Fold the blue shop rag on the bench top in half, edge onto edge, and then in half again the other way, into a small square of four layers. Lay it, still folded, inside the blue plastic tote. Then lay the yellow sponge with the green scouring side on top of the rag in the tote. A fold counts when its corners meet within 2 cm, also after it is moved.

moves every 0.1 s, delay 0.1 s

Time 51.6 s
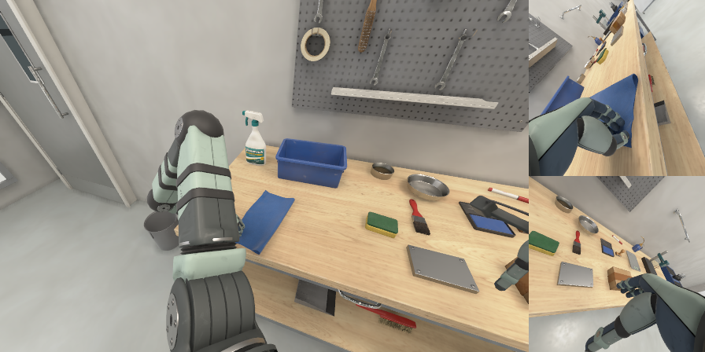C537 R606584294500600500590500544080t513490603i518589604m503590605r489590602e569529218 L477646356509600503404509473013t513469602i517444605m503443605r490442602e471547342

Lt500520503m500498500
Lt500520503i499500500m500501500
Lt500520503i500503500
Lt500520502
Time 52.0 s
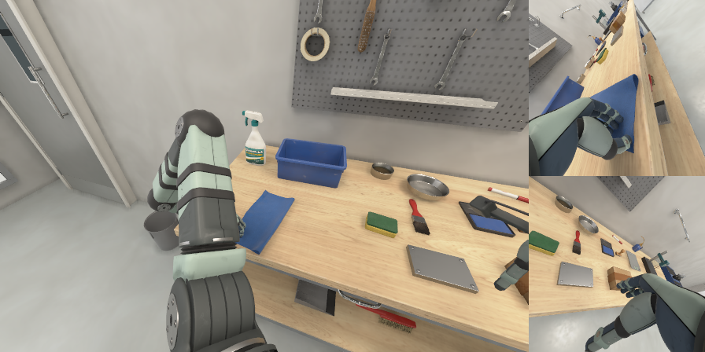C537 R606584294500600500590500544080t513490603i518589604m503590605r489590602e569529219 L477646357509600503404509473024t512476603i518439606m503440605r490441602e471547342

Lt501519502i500502500
Lt501518502
Lt501517502
L496504499
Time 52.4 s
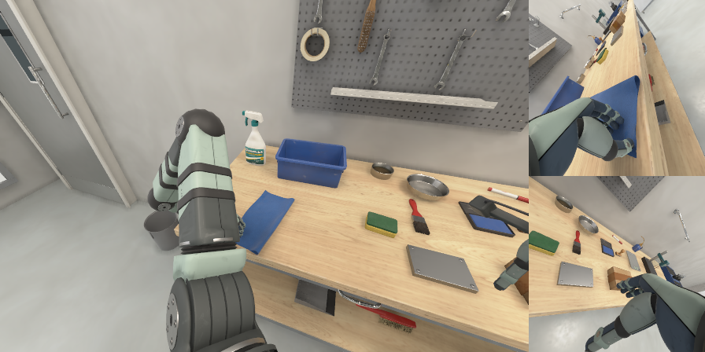C537 R606584294500600500590500544080t513490603i518589604m503590605r489590602e568529219 L477646357508600503404509473027t512480604i518441606m503441605r490441602e472546342

L496499499
L498492500t502513501
L503485503499502501500t501506500
L509479507499503503500t500494500
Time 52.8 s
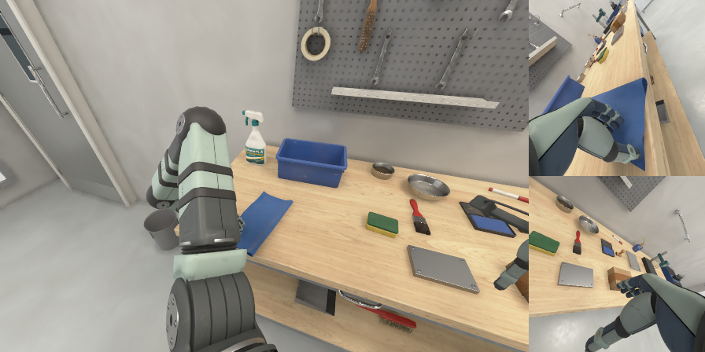C537 R606584294500600500590500544080t513490603i518589604m503590605r489590602e569529218 L477643356508600502404508473041t513494606i518441606m503441605r490441602e473545341

L514478513499504505500t499487499
L515481515499505506500t499487499
L509489510t500491499
L502496503
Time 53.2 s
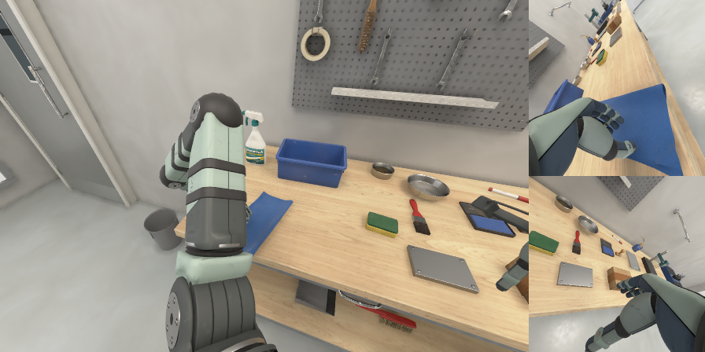C537 R606584294500600500590500544080t513490603i518589604m503590605r489590602e569529218 L482635363500600500402500479030t513483605i518441606m503441605r490441602e482538337

L499499499
hold
L501499501501502500500t500498500i500502500m500502500r500502500
L509497514503509499500t500496499i500503499m500501500
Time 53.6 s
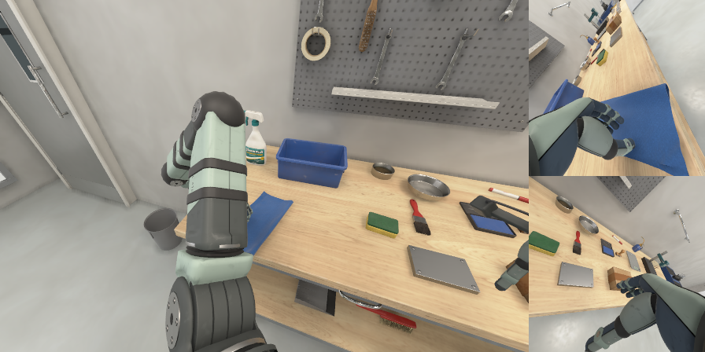C537 R606583294500600500590500544080t513490603i518589604m503590605r489590602e569529218 L483635363500600500402500479027t513481605i518441606m503441605r490441602e483537337

L516495527505515499500t500491498i500506498m500502499
L518495533505518499500t500498500i500502500m500501500
L517496533505518498500t500495499i500503500m500502500
L517497532506518498500t500503501i500498501m500500501
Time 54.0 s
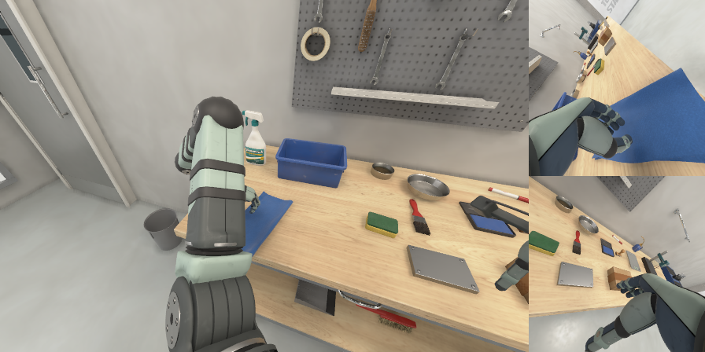C537 R606584294500600500590500544080t513490603i518589604m503590605r489590602e569529218 L489634375502600506400502502019t513475604i518446605m503443605r490443602e482540338

L518498532506518498500i500498500
L519500532505518498500
L519502532504518497500
L517504530504516497500
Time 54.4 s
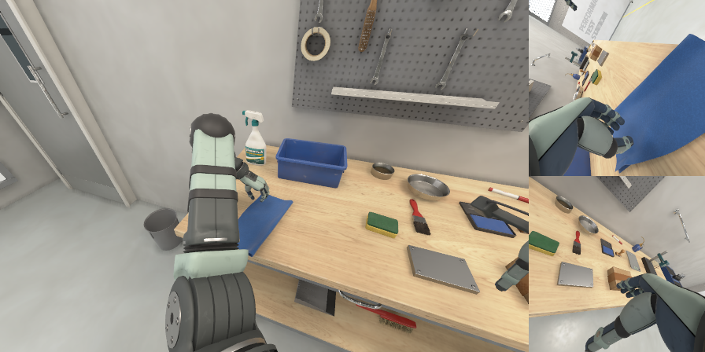C537 R606584294500600500590500544080t513490603i518589604m503590605r489590602e569529218 L497634390508599512405504530021t513477604i518444605m503443606r490443602e477549344

L514505527504514498500
L512504524504513498500e482544508
L510503521504511498500e489536505
L509501518503509499500e499525504
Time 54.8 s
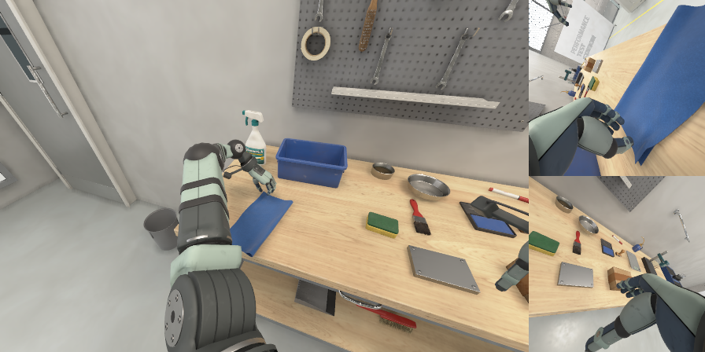C537 R606584294500600500590500544080t513490603i518589604m503590605r489590602e569529217 L503637402514598514413505550022t513477604i518444605m503443606r490443602e468568348

L509501516503509499500
L507500509502507498500
hold
hold
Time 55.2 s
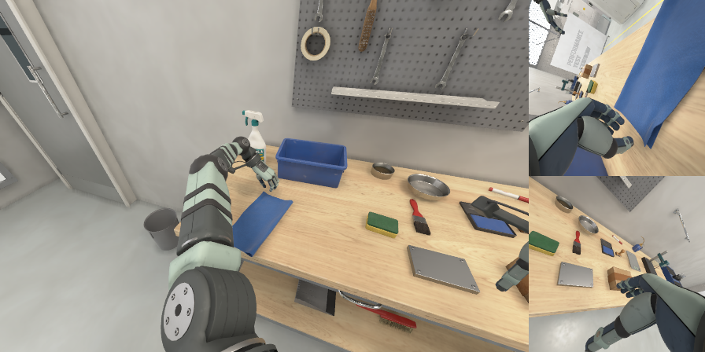C537 R606584294500600500590500544080t513490603i518589604m503590605r489590602e569528217 L506638409517597515420505559022t513477604i518443605m503443606r490443602e469577350

L501497497500500500500
hold
hold
hold
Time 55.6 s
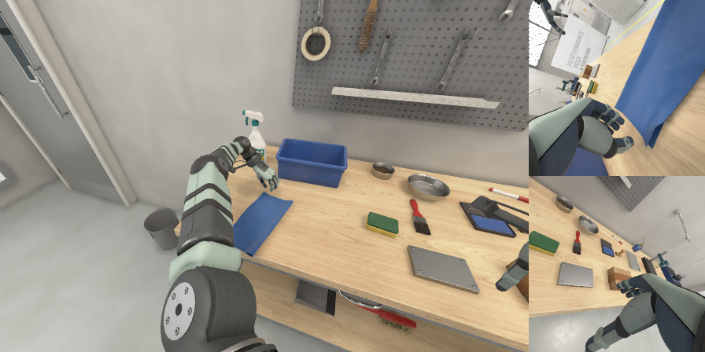C537 R606583294500600500590500544080t513490603i518589604m503590605r489590602e569528217 L507637409517597515420505559022t513477604i518443605m503443606r490443602e469577350

L499499497
hold
L498498496
hold
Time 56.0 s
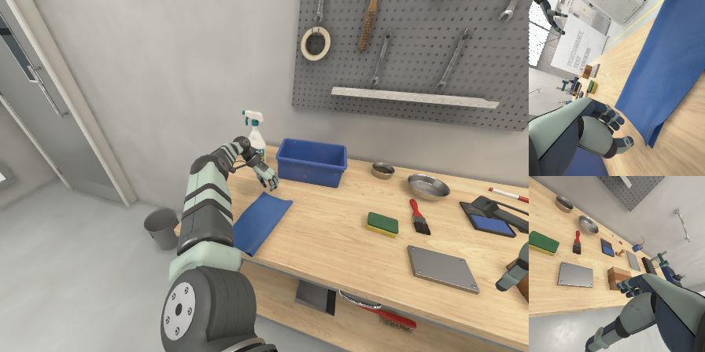C537 R606584294500600500590500544080t513490603i518589604m503590605r489590602e569529217 L507637409517597515420505559022t513477604i518443605m503443606r490443602e469577350

hold
L498505493499498499500
L496511489497497498500
L495513490497497498500
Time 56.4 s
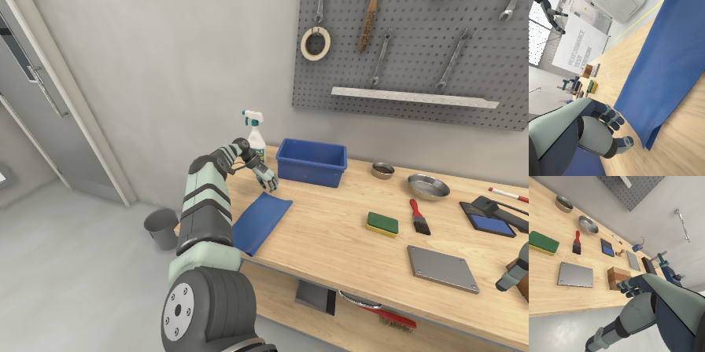C537 R606584294500600500590500544080t513490603i518589604m503590605r489590602e569528217 L506638408518597515419506558022t513477604i518443605m503443606r490443602e468577350

L495511494
L495509496
L497508498
L498507498
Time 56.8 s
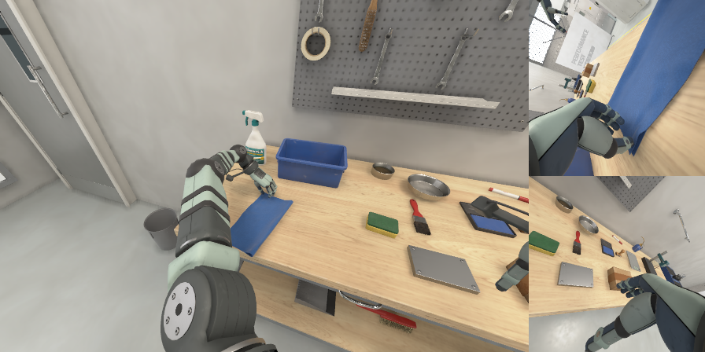C537 R606584294500600500590500544080t513490603i518589604m503590605r489590602e569528217 L504645406519597512418509556022t513477604i518443605m503443606r490443602e467579349

L497505498t500498500i500501500m500502500r500502500
L497503498t500498500i500501500r500504500
L497503498t501495499i500503500m500502499r500505500
L498502499499499500500t501499500i500502500m500503499r500503500
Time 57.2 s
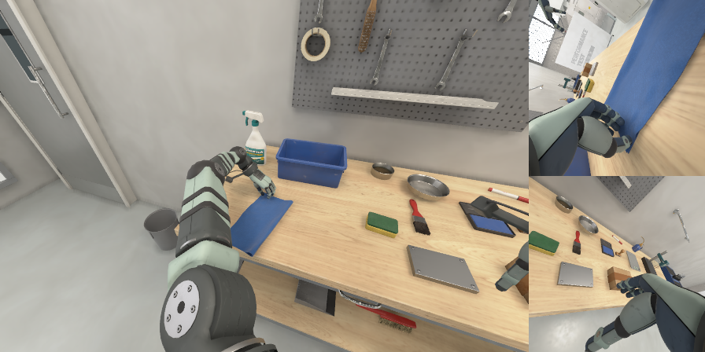C537 R606583294500600500590500544080t513490603i518589604m503590605r489590602e569529218 L504646407519597513418509556018t512475604i518444605m504445606r490446602e467581350

L498502499t501501500i500499500m500501499r500502500
Lt501497500i500502500m500502500r500502500
Lt501493498i500505498m500503499
Lt502491497i500507498m500504499
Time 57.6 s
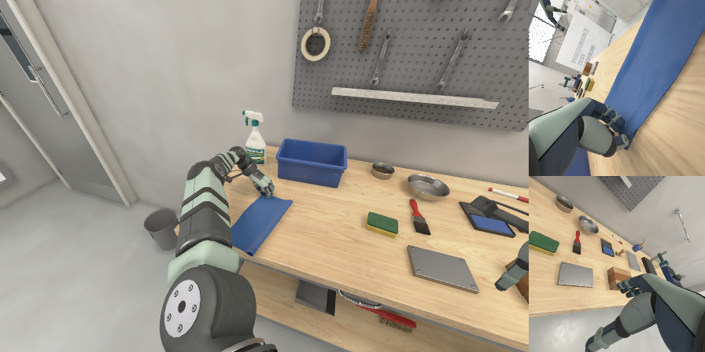C537 R606584294500600500590500544080t513490603i518589604m503590605r489590602e569529218 L503646408519597512417509555012t512471603i518445605m504447605r490449602e467581350

Lt502491497i500506498r500502500
hold
Lt501496499
Li500502500m500501500
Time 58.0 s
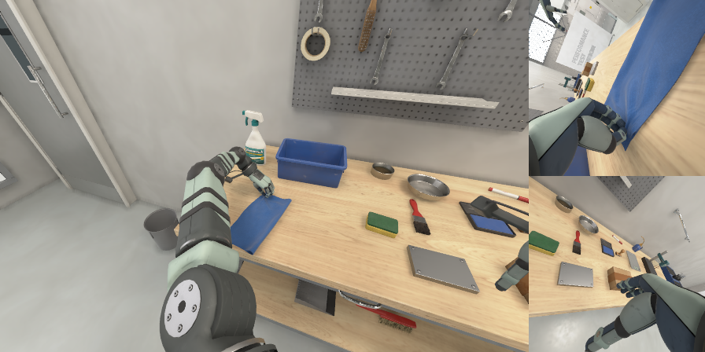C537 R606584294500600500590500544080t513490603i518589604m503590605r489590602e569529218 L503647407519597512417509555000t514462600i518451603m504450604r490451602e466581350

Li500503500m500502500r500501500
Lt500499500
L499500497t500501501i500501500m500500501r499500500
L500500496t499507503i500498501m500497501r500497500
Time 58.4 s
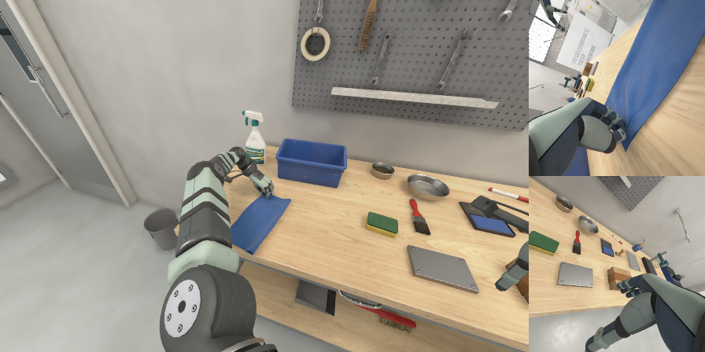C537 R606584294500600500590500544080t513490603i518589604m503590605r489590602e569529218 L503647407519597512417510555000t514462600i518452604m504452604r490452602e466581350

L501500496t499515503i500492501m500492501r500492500
L501500496t499516503i500490502m500492501r500491500
Lt500517503i500489502
Lt500516502i500492501
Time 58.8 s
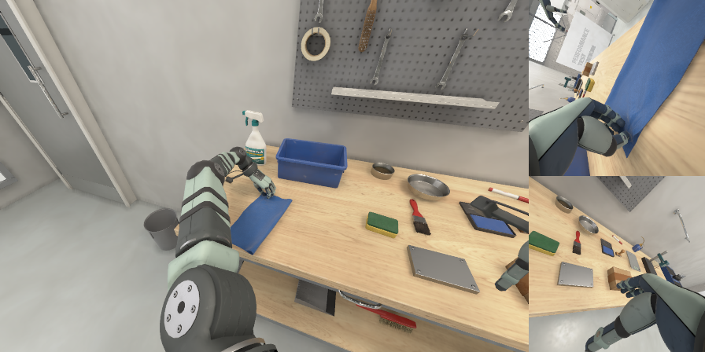C537 R606584294500600500590500544080t513490603i518589604m503590605r489590602e569529218 L504646407519597512417510555010t513469602i517448604m504445605r490445602e467581350

Lt501515503i500494501
Lt501514502i500498500
Lt502512502i500502500
Lt502511502
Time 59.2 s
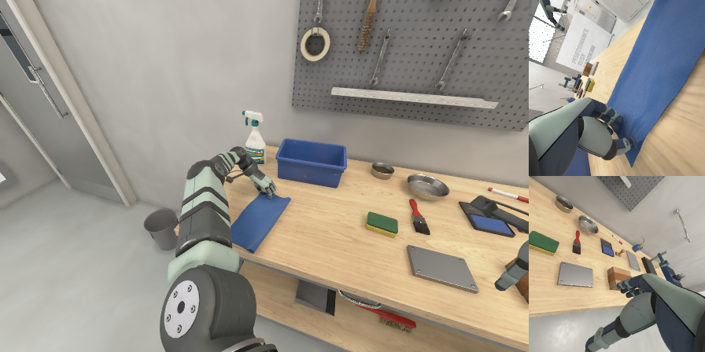C537 R606584294500600500590500544080t513490603i518589604m503590605r489590602e569529218 L504646407519597512417509556025t511478604i517440606m504443605r489442603e467581350

hold
Lt503509502
hold
Lt504507501
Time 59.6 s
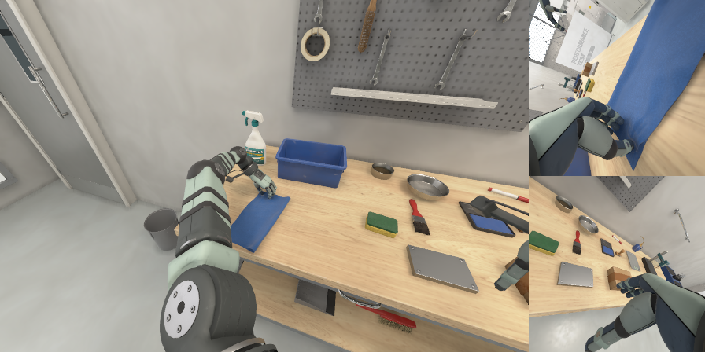C537 R606584294500600500590500544080t513490603i518589604m503590605r489590602e569529219 L504646407519597513417509556026t511481605i517442605m504443605r489442603e467580351

L498502497
L498500497
L498499497t504506500
L498497497t504504500
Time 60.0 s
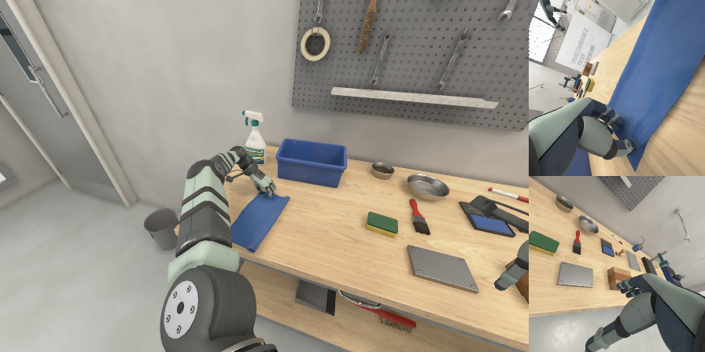C537 R606584294500600500590500544080t513490603i518589604m503590605r489590602e569529218 L504646407519597513417509555028t512483605i517442605m504443605r489442603e467580350

L499494496t504502500
L499490496t501497500i500502500m500501500r500501500
L498483494t499489498i500505499m500502499r500505500
L497479491t498483496i500507498m500504498r500506500
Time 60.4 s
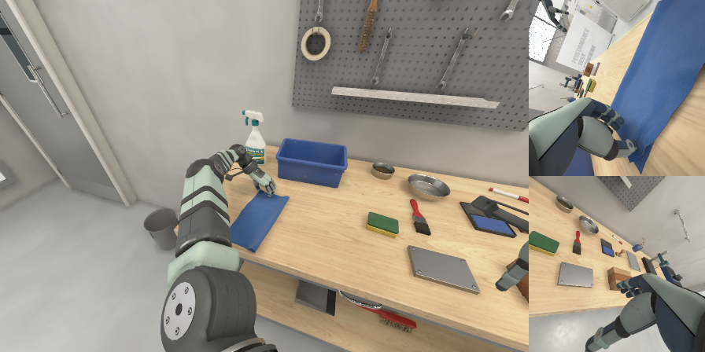C537 R606583294500600500590500544080t513490603i518589604m503590605r489590602e569528217 L504643406519597512417509555029t515484605i517443605m504443605r489443602e466579349

L496478490t498496500i500499500m500499500r500499500
L495480491
L497488494
hold
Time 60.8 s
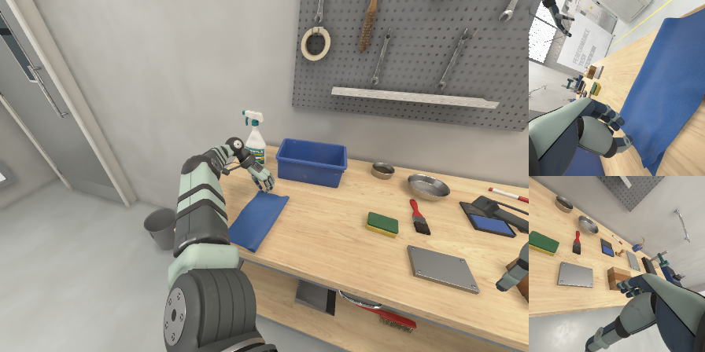C537 R606583294500600500590500544080t513490603i518589604m503590605r489590602e569528217 L502635404519597512417509555021t513477605i517444605m504443605r489443603e465576349

L500498497
hold
hold
L499499497
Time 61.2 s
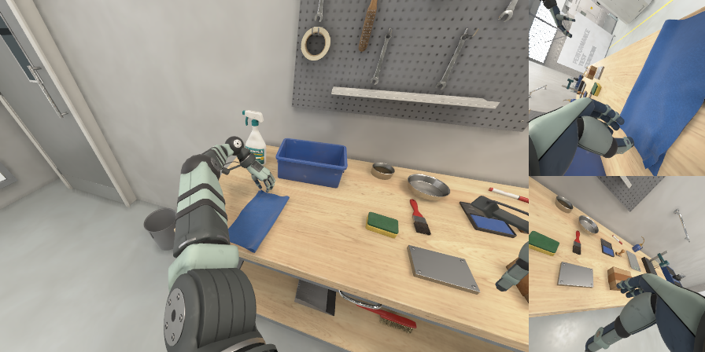C537 R606584294500600500590500544080t513490603i518589604m503590605r489590602e569529217 L502634404519597512417509555023t513478605i517443605m503443605r489442603e464576349

hold
Lt500502500i500497501m500501500
Lt499509501i499489502m500509494r500505497
Lt499520501i497478501m501518479r501519485
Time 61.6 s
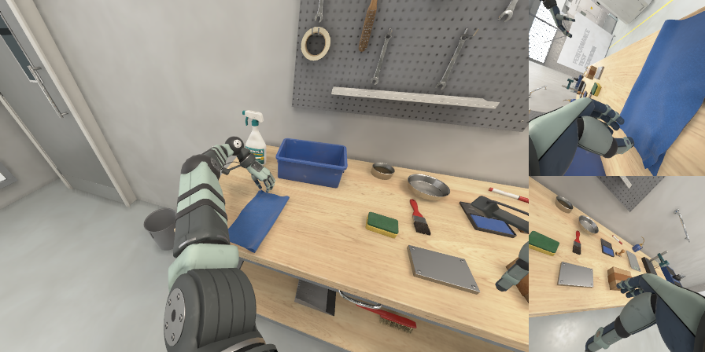C537 R606584294500600500590500544080t513490603i518589604m503590605r489590602e569529217 L502634404519597512417509555024t513479605i517442606m504443605r489442603e464576349

Lt500525500i496476499m501518467r502523470
Lt500524498i496479497m502512468r502518459
Lt501516497i498487497m501504479r502508470
Lm500501491
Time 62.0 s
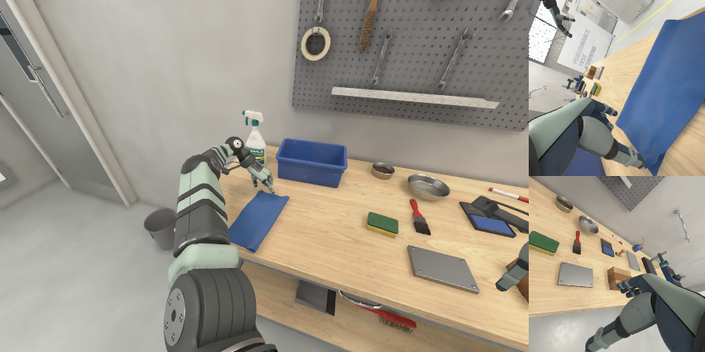C537 R606584294500600500590500544080t513490603i518589604m503590605r489590602e569529217 L502635404519597512417509555053t512505605i513415605m505463571r491467567e464576349

Lm500501495r500500495
Lt500497501i500501500m500500496r500499496
L500498498500496500500t500493501i500504501
L500498499499488501500t500490501i500507501
